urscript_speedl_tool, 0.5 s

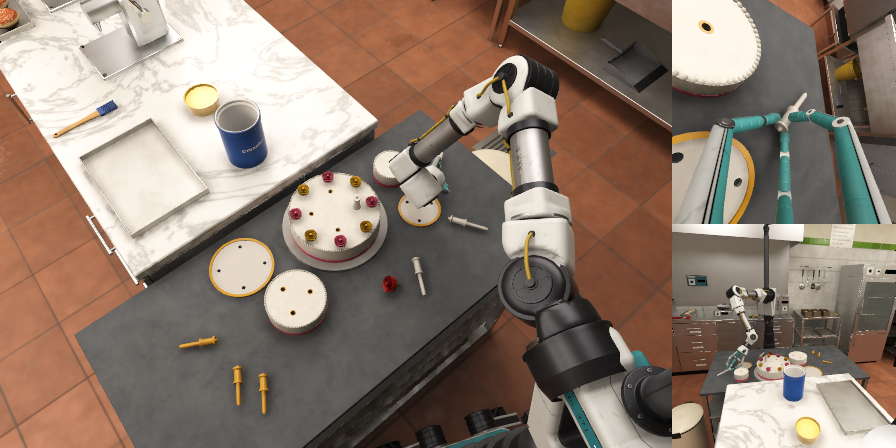R 250 1237 902, 26 70 66, 93 -36 0, 16, tips 0 -12 200, 13 7 199, -13 9 201. Base. Camera 1258, -3 86 51, 100 3 0

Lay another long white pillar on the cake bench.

speedl(in_tool([0.034, 0.007, -0.051, 0.01, -0.05, 0.03]), a=5)
rq_move(216)
set_thumb([0.000, -0.021, 0.002])
set_index([0.020, 0.011, 0.002])
set_middle([-0.019, 0.010, 0.002])
set_base([0.000, 0.000, 0.000])
